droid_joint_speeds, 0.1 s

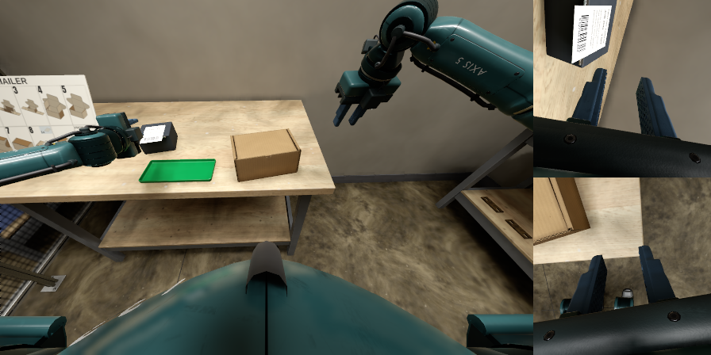R joints 94 45 -75 95 -96 94 41, 536 -206 231, 29 7 -95, 16 -99 -2, 34. L joints 93 72 -108 108 8 -47 3, 600 407 168, 92 21 -32, 32 7 95, 32. Torso joints 340. Base. Head 0 47. Camera 109 0 467, 68 0 -73, 0 -100 0

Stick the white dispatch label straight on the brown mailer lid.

[-0.01, 0.02, 0.00, 0.02, 0.00, -0.01, 0.00, 0.69, -0.06, 0.04, -0.01, -0.09, -0.30, 0.13, 0.24, 0.71, 0.005, 0.000, 0.000, 0.00, 0.00, 0.00]
